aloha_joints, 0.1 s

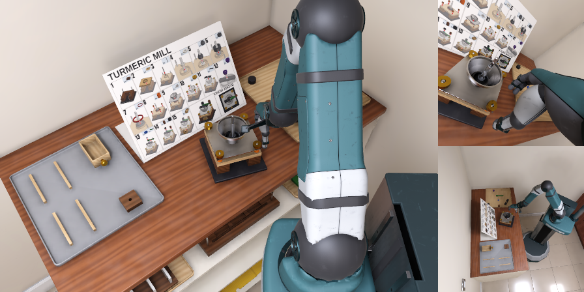R joints 84 34 130 -20 0, 124 -465 148, 0 0 -100, 11 -99 0, 72, tips 16 3 124, 24 91 126, 6 90 125. Torso joints 861. Base. Camera 223 281 1029, 2 -62 -78, -100 -2 -1
[1.467, 0.589, 2.264, -0.354, -0.003, 0.75, 0.016, 0.003, 0.124, 0.024, 0.091, 0.126, 0.006, 0.090, 0.125, 0.861, 0.000, 0.000, 0.000]

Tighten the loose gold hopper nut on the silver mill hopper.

[1.463, 0.603, 2.262, -0.370, -0.020, 0.53, 0.015, 0.017, 0.124, 0.024, 0.080, 0.126, 0.006, 0.078, 0.125, 0.861, 0.000, 0.000, 0.000]
